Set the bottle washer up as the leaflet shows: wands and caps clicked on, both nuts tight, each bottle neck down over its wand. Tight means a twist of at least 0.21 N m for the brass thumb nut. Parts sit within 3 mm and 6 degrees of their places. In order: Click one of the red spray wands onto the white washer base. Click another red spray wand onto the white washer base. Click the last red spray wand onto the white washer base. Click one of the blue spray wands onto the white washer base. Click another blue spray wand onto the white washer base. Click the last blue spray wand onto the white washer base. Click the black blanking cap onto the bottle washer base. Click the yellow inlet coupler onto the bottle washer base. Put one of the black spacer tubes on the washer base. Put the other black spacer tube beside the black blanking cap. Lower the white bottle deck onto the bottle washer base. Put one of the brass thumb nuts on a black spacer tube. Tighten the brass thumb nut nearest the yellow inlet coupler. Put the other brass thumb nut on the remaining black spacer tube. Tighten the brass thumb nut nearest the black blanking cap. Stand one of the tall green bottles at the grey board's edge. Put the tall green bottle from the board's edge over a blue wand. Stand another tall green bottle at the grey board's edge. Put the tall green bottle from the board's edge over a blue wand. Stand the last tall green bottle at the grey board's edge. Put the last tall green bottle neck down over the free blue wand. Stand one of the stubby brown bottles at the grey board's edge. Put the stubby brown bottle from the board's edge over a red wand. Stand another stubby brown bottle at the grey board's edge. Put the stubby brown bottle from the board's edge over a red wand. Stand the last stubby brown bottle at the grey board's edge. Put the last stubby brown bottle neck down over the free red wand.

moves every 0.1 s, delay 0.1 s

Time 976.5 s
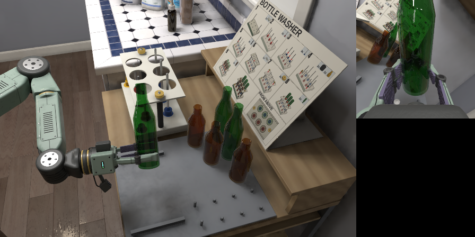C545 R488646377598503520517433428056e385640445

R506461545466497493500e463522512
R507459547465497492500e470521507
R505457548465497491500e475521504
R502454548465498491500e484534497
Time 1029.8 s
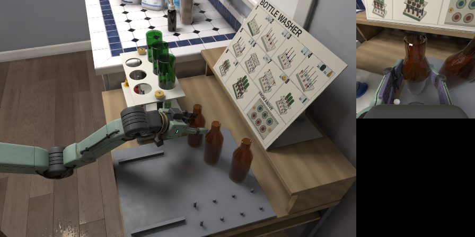C545 R521670418573550546553500415056e405696398

R498473497
R491465488
R484467479
R476476469
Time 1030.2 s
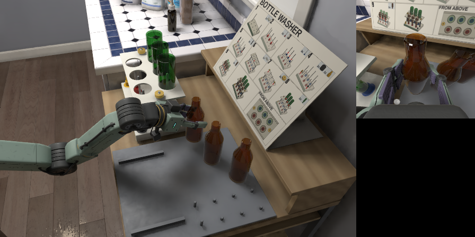C545 R517657413574550546553500415056e410691398

R471486463
R469494459e499507490
R470498457500499500500
R474500454
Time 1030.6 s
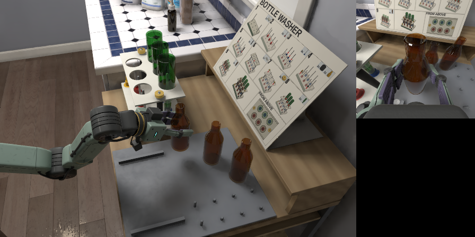C545 R504653396574549546553500415056e410694394

R477500451
R477500453
R477501455500499501500
R477503455500499500500e503508466
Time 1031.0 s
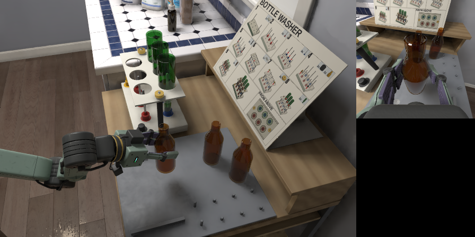C545 R494653375573550547554500416056e412696385

R478506456500498500500e496518445
R479512459e487521443
R479517461e482519454
R483521469501499500500e477519466
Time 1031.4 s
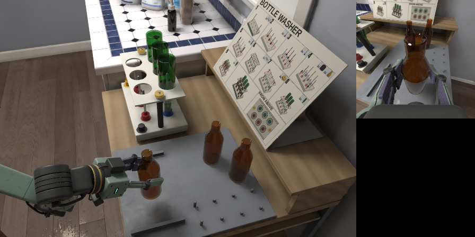C545 R485658357573550547555500416056e408704363

R489525479e474519474
R495523488500499500500e478515485
R498517495
R499509499
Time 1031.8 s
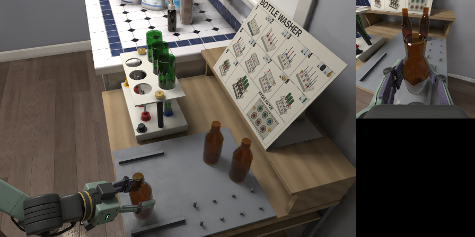C545 R482667351572549549556500417056e399710356

hold
hold
R500502500
R500505501
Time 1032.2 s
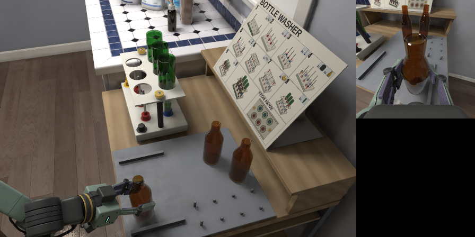C545 R482668350572550549556500417056e398711356

R499506501
R499504500
hold
hold
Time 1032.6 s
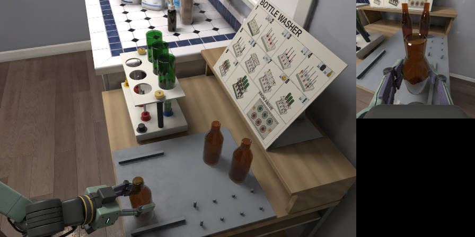C545 R482670351572549549556500417056e396712356

R500502500500500501521
hold
hold
hold
hold
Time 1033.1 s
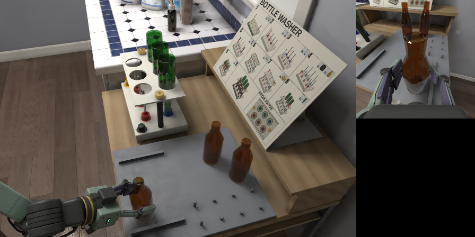C545 R482670351572550549556501417072e396712356

hold
R500502500501500498500
R500505500503500495500
R500509500505500491500
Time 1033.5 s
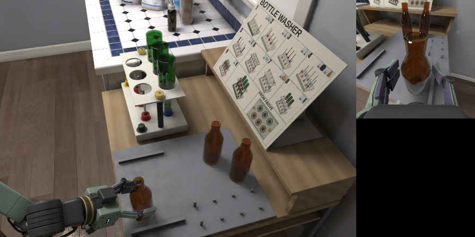C545 R482672351573546550556501417077e393714357

R500513501507500488500
R500515501509500487500
R501515501509500487500
R500516500509500487500
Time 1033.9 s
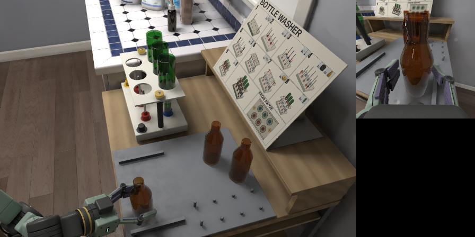C545 R482677351579529554556500417077e377721357

R499517500508500487500
R499515499507500488500
R499512499506500490500
R500508499505501493500
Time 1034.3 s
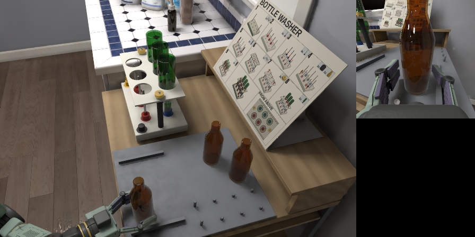C545 R482683351582507556556500417077e362724357

R500505499503501496500
R500503500501500498500
hold
hold
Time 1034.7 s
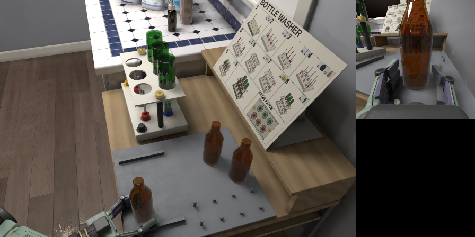C545 R482685351583500556556500417077e359724357

hold
R500500500500500500469
hold
hold
hold
